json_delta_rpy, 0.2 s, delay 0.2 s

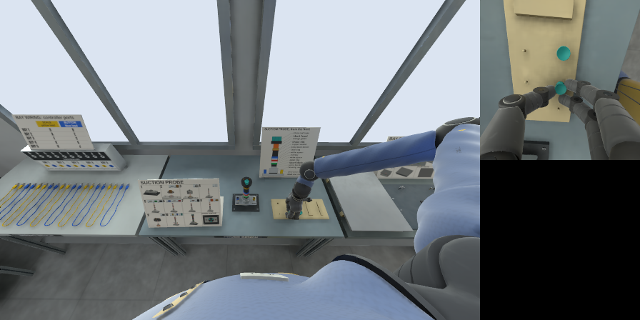R 482 -367 37, 0 0 -100, -99 15 0, 8, tips 0 -18 177, 15 17 179, -15 8 177. Base. Head -9 48. Camera 134 -21 947, 66 -10 -75, -16 -99 0

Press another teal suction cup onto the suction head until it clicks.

{"arm": {"position": {"x": 0.6, "y": 0.4, "z": 11.0}, "grip": 0.00, "thumb": {"thumb_x": 0.0, "thumb_y": 12.9, "thumb_z": -6.3}, "index": {"index_x": 0.0, "index_y": -11.4, "index_z": -5.0}, "middle": {"middle_x": 0.0, "middle_y": -9.5, "middle_z": -4.8}}}
